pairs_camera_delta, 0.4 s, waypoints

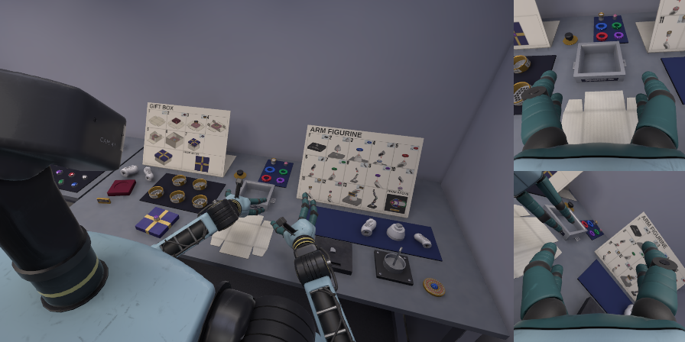R 110 130 798, -7 -42 91, 69 -67 -26, 112, tips 19 -66 131, 19 66 131, -19 66 131, -19 -66 131. L -42 105 927, 23 -6 97, 95 21 -21, 112, tips 19 66 131, 19 -66 131, -19 -66 131, -19 66 131. Base. Camera 720, 0 -82 -57

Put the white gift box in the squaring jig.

R: position x=+0 y=+0 z=+0 rotation rx=+0.0 ry=+0.0 rz=-0.1 thumb thumb_x=+0 thumb_y=+0 thumb_z=+0 index index_x=+0 index_y=+0 index_z=+0 middle middle_x=+0 middle_y=+0 middle_z=+0 ring ring_x=+0 ring_y=+0 ring_z=+0 | L: position x=+8 y=+7 z=-5 rotation rx=-3.3 ry=+0.1 rz=-2.4 index index_x=+0 index_y=+0 index_z=+0 middle middle_x=+0 middle_y=+0 middle_z=+0 ring ring_x=+0 ring_y=+0 ring_z=+0
